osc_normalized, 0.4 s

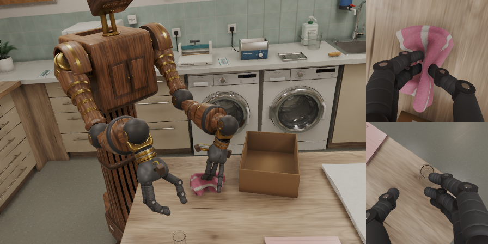R 798 -312 215, 52 -5 -85, -10 -99 0, 41, tips 0 -56 145, 23 12 147, 0 3 143, -23 11 147. L 635 8 59, -22 -29 -93, -80 60 0, 4, tips 0 9 144, 23 -15 147, 0 -13 147, -23 -103 128. Camera 1355 -665 827, -69 55 -47, 65 75 -9

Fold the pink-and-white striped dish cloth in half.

[0.000, 0.000, 0.000, 0.000, 0.000, 0.000, 0.36, 0.000, 0.000, 0.000, 0.000, 0.000, 0.000, 0.000, 0.000, 0.000, 0.000, 0.000, 0.000, 0.039, -0.029, -0.106, 0.000, 0.000, 0.000, 1.00, 0.000, 0.000, 0.000, 0.000, 0.000, 0.000, 0.000, 0.000, 0.000, 0.000, 0.000, 0.000]
